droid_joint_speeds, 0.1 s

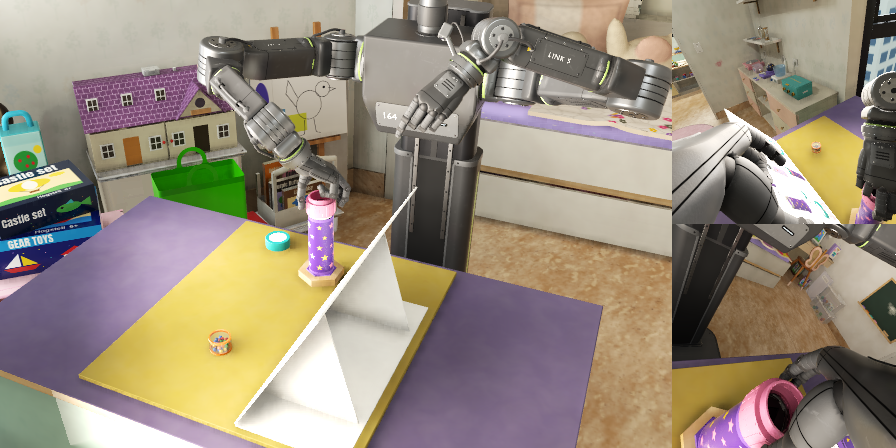R joints 100 38 -103 94 134 -73 -80, 454 -90 187, 1 0 -100, -60 80 -1, 66, tips 12 0 104, 20 79 105, 5 79 105, -8 34 55, -18 32 50. L joints 111 55 -80 117 97 -65 67, 465 87 386, -11 -49 -87, -98 20 1, 38, tips 12 -5 105, 13 -74 105, 5 -37 62, -9 -34 55, -19 -33 49. Torso joints 698. Base. Camera 1560 408 868, -79 -33 -52, -39 92 0

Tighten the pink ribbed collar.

[0.05, -0.01, -0.07, 0.00, 0.04, 0.03, -0.03, 0.18, 0.000, 0.000, 0.000, 0.000, 0.000, 0.000, 0.000, 0.000, 0.000, 0.000, 0.000, 0.000, 0.000, 0.000, 0.000, 0.00, 0.00, 0.00, 0.00, 0.00, 0.00, 0.00, 0.53, 0.000, 0.000, 0.000, 0.000, 0.000, 0.000, 0.000, 0.000, 0.000, 0.000, 0.000, 0.000, 0.000, 0.000, 0.000, 0.000, 0.000, 0.000, 0.00]
